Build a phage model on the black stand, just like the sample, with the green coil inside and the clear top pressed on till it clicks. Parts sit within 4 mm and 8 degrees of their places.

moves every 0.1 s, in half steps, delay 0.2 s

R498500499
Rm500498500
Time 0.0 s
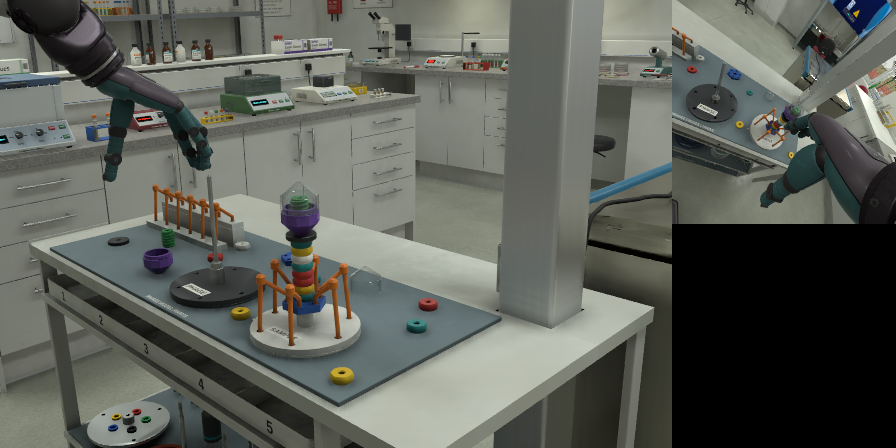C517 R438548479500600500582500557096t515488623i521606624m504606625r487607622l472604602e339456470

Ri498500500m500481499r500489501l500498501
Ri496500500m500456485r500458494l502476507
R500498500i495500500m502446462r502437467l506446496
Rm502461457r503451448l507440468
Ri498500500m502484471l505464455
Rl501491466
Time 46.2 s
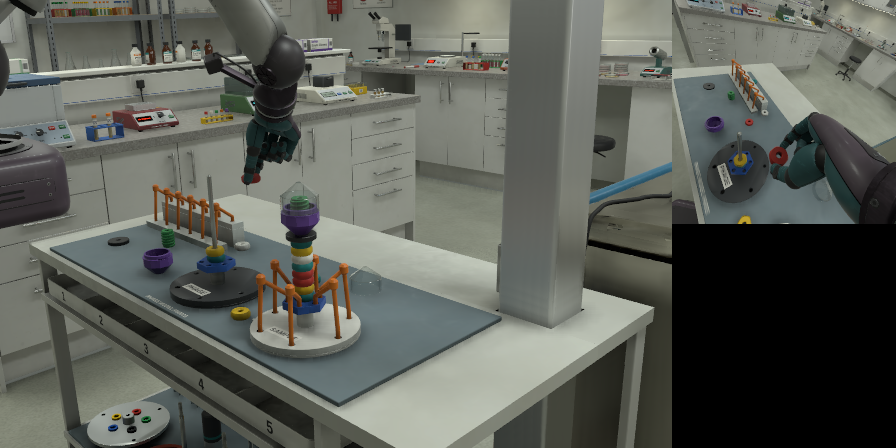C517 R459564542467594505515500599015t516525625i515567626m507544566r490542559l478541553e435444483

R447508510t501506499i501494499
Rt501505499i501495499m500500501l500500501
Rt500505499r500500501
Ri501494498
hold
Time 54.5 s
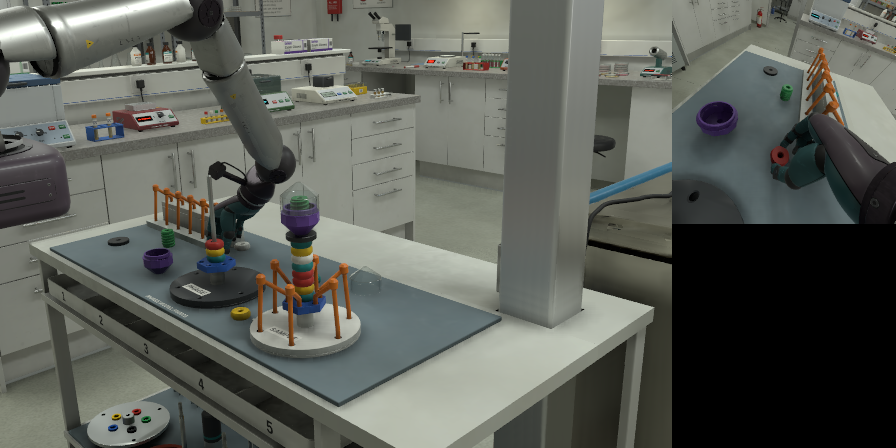C517 R435616588472594480443500582015t515526624i515568626m507544573r490540565l479539558e443498530

R501460498
R501422496t501505499i501495499m500500497r500501498
R502388491l500501499
R504366474500502500500t501506499e482384467
R506358457500504500500i500495499e479376456
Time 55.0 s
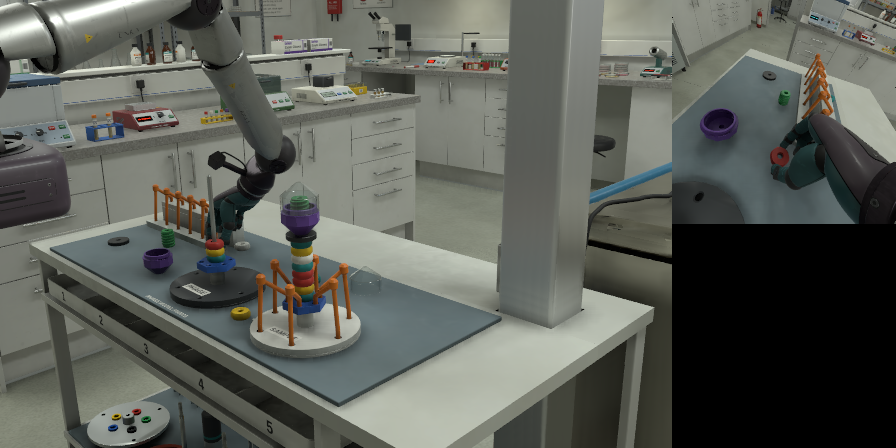C517 R435610588472594480443500582015t515525624i515567626m507544568r491541561l479539555e443494530

R509362434500506500500e478374441
R512368419500506500500
R515376406500506500500
R517380397498508500500
R520384393499508502500t501507499i501494499
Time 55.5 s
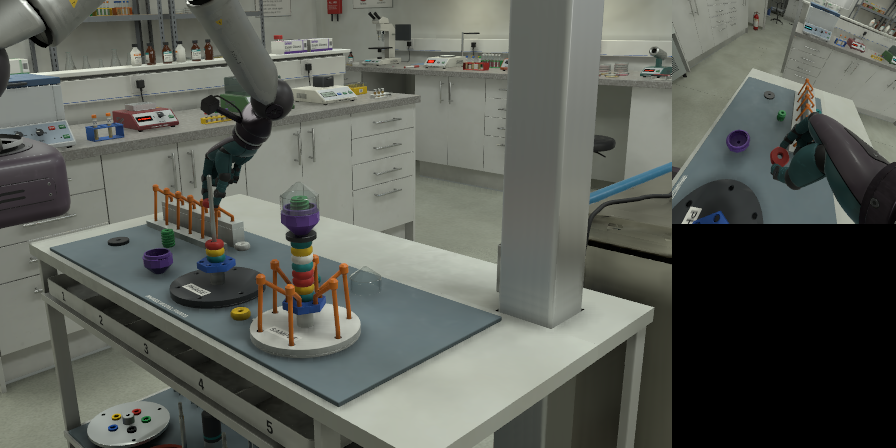C517 R437583578472594481446500584015t515525625i515567626m507544568r491541561l478540554e439470520

R519388391499508502500i501493499r499501499
R521396388500508502500t501508498m499500499
R519414391500508500500t501507498l500500499
R514462410r500500499
R510510438498504500500
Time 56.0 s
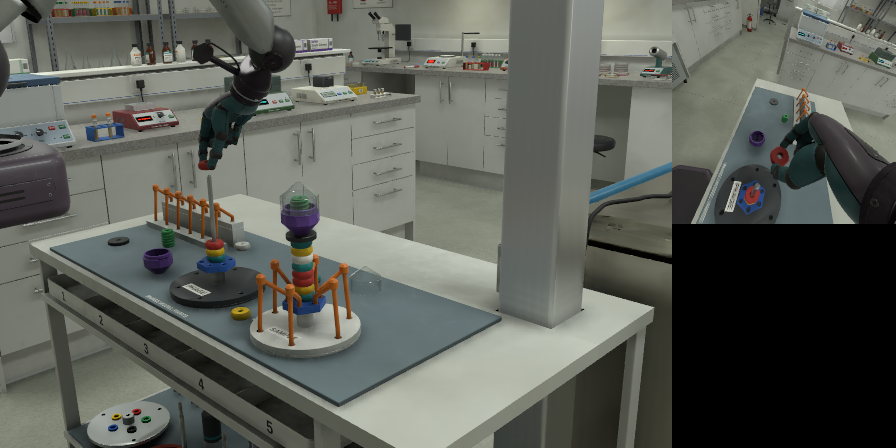C517 R441561557471594483451500587015t515526624i515567626m506544567r490542560l478540554e433450502

R504532466e515510503
Rt501505499i501494498
Rm500500501r500500501l501500501
Ri500495499
hold
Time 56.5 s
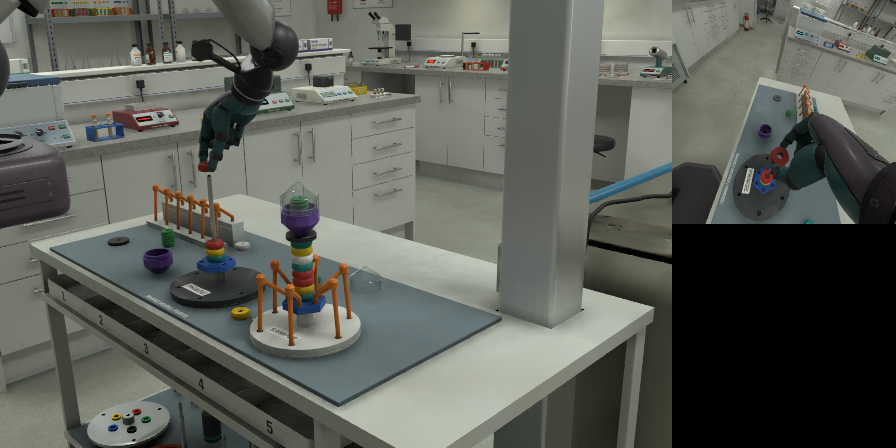C517 R442561548470594483453501588015t515525624i515567626m506544567r490542559l478540554e432446496

hold
R501506498
R501516498
R501526498
R501536498
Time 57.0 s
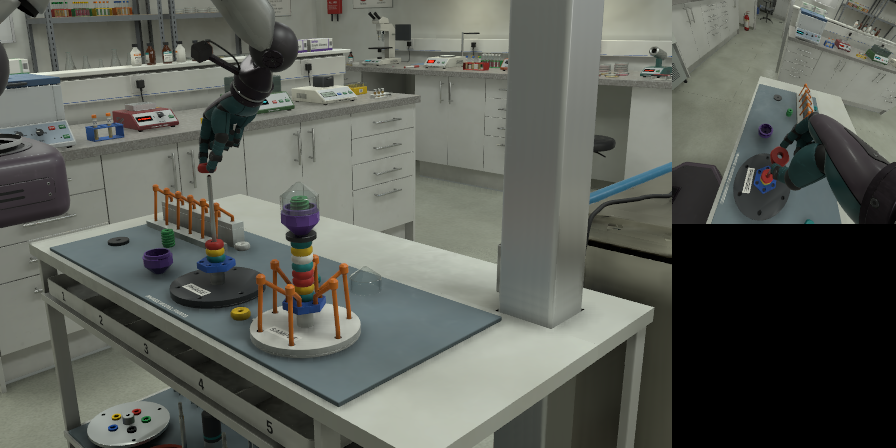C517 R442562547470594483453501588015t516525624i515568626m506544567r490542560l479540554e432446496

R501556498
R501576498
R501594498500502498500
R501602498
R500602498e548568530
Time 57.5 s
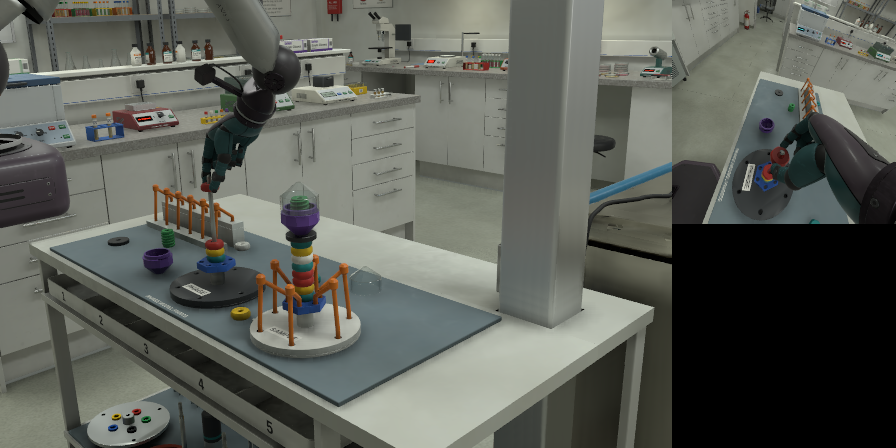C517 R443572547470594483453501588015t516525624i515567626m506544567r490542560l479540554e437451498

R500594498t499506499
R499576496
R499554496500500500500
hold
hold
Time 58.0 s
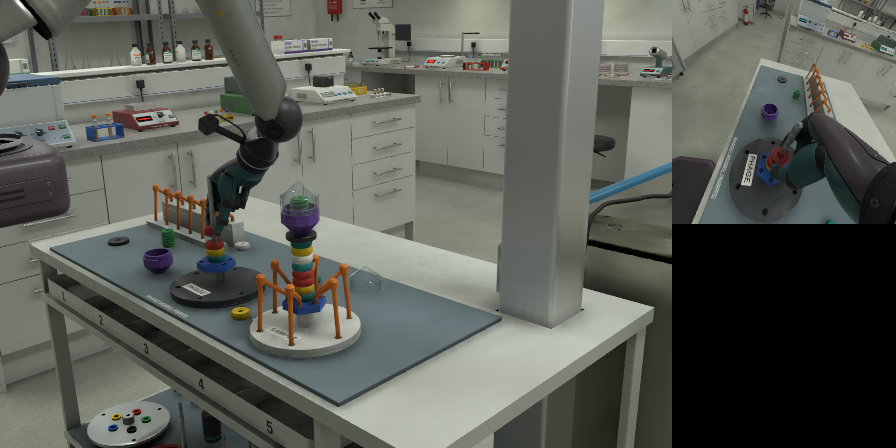C517 R443591547470594483453501588015t516526624i515568626m506544567r490542560l479540554e447464504

hold
R500500498
hold
hold
hold
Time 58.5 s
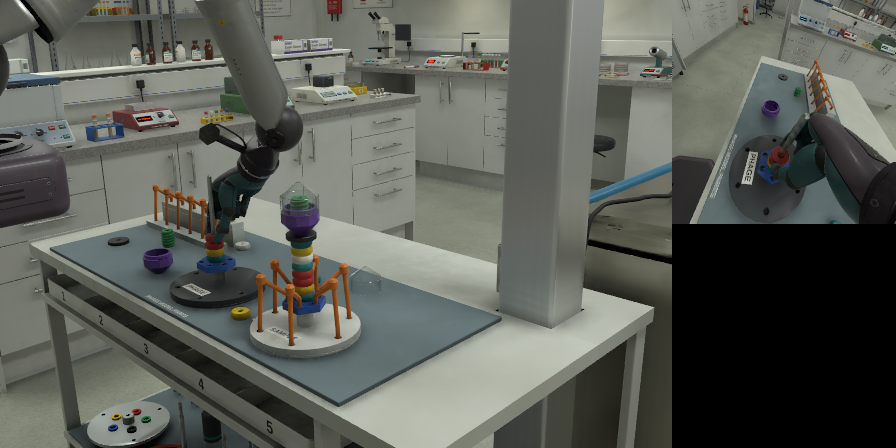C517 R443593547470594483453501588015t515526624i515568626m506544567r490542560l479540554e448466504

Rt499504499i501495499
R500498498t500501500i500498500
R500496498t500499500i500501500
Rt500497500i500503500
R499494496t500495500i500505500
R501490498t500492500i500508499m500500502r500500502l500500502
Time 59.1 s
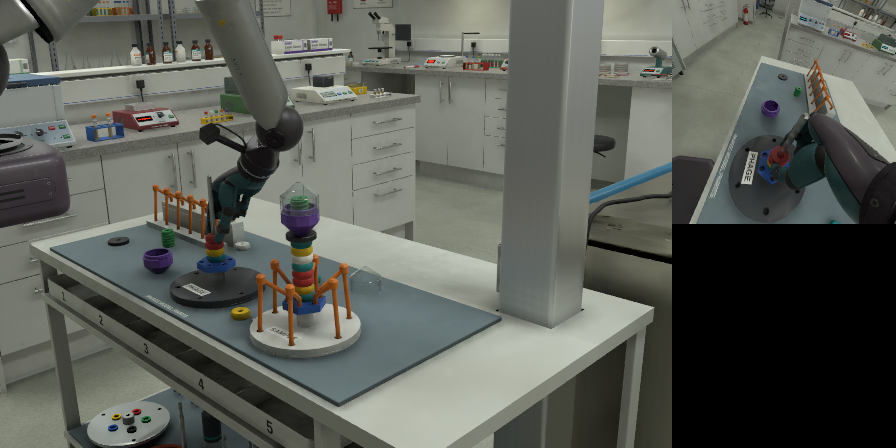C517 R443593547470594483453501588017t515525624i515569626m506544567r490542560l479540554e448466504

R515478505t500495500i500505499r500498503l500499504
R534466515m500500505r500498503l500499504
R558470521m500500505r500499503
R577484523
R590518518r500500502
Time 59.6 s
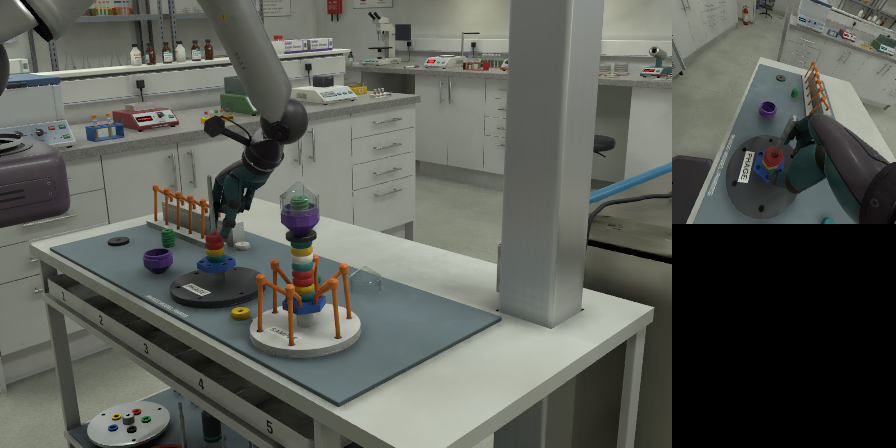C517 R446589548470594483453501588027t515518624i515576625m506543572r490540564l478539558e447465504

R599548511l500500501
R605570508
R608578505502498500500
R608580505
R604578506e538628512
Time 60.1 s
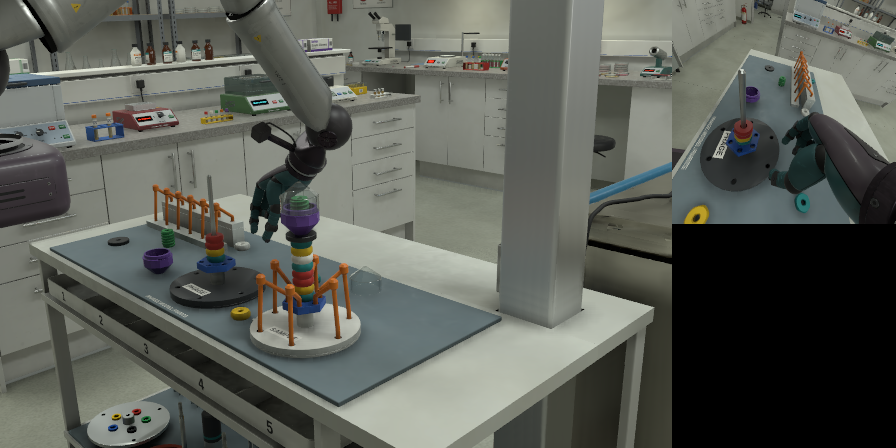C517 R465595552470594483453501588027t515518624i515576625m506544574r490540566l478539560e453475506

R588568508e527618512
R567554507
R540532505
R521516501
hold
